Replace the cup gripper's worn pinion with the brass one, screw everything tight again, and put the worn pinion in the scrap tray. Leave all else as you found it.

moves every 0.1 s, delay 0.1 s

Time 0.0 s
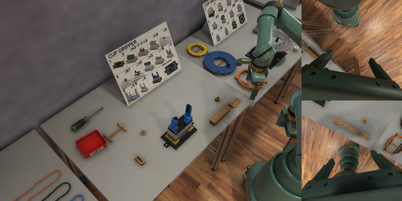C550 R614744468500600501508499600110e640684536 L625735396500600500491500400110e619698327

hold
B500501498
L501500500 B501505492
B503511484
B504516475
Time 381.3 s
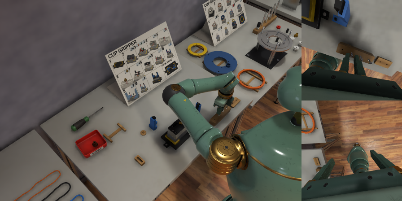C550 R688741464500600499582499442110e747705427 L586783465500600500559500581015e522715433

hold
L499501499
L500500499500500500485
hold
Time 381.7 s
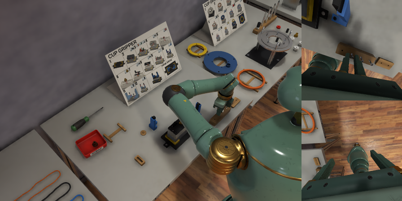C550 R688741464500600499582499442110e747705427 L585784465500600500559500581015e521716433

L500499500
hold
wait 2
L500494500
L500486500
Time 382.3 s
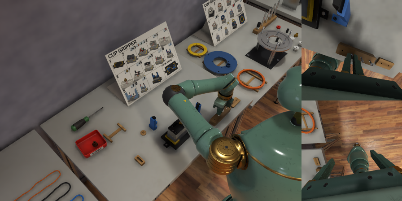C550 R688741464500600499582499442110e747705427 L585784465500600500559500581008e522715433

L501476500
L501467500
L500460500
L498456499500499500500
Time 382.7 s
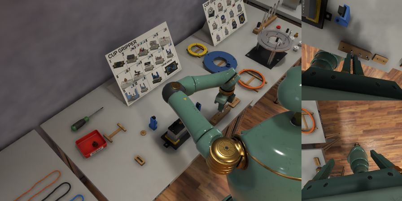C550 R688741464500600499582499442110e747705427 L586774465500600500559500581008e521709433

L490461495500495500500
L480470490500489500500
L466481485499483500500
L455491480499478500500
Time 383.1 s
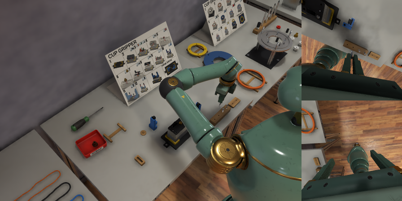C550 R688741464500600499582499442110e747705427 L581758463500600501552499585008e516700429

L450496476500474500500
L448497474499473500500
L447499474499473500500
L447500475499472501500e468501451
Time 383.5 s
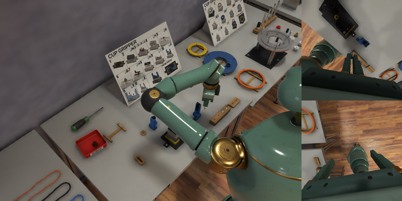C550 R688741464500600499582499442110e747705427 L560755454501600501517499599008e499701413

L447500475499472501500
L447500474499472501500
L444503471499469501500
L445507472500469500500
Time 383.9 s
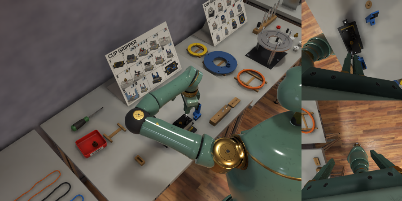C550 R688741464500600499582499442110e747705427 L536754443501600500475500597008e486703390

L465510482500481500500
L488513494499493501500
L499512501
L501509501
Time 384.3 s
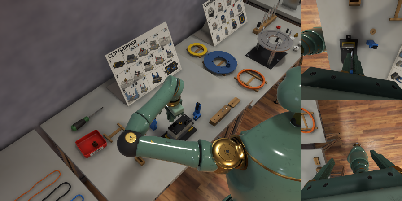C550 R687741464500600499582499442110e747705427 L521758435501600500448500585008e482707374

L500505499
hold
hold
hold
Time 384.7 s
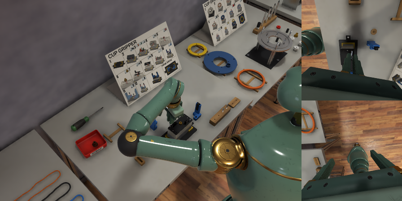C550 R687741464501600499582499442110e747705427 L521761436500600500448500585008e482708374

hold
hold
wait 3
L500501499
L500503499501500499500
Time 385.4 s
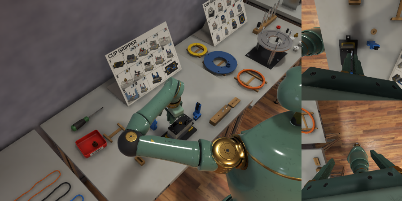C550 R688741464500600499582499442110e747705427 L521761436500600500448500585008e482708374

L500506499
L500507499
L501506500
L501504500
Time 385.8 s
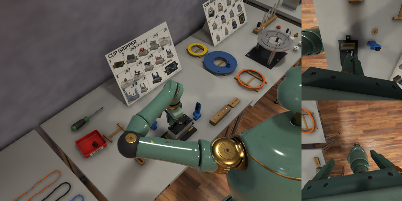C550 R688741464500600499582499442110e747705427 L521764436501600501448500585008e481709373

hold
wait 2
L500503499500500500500
hold
hold
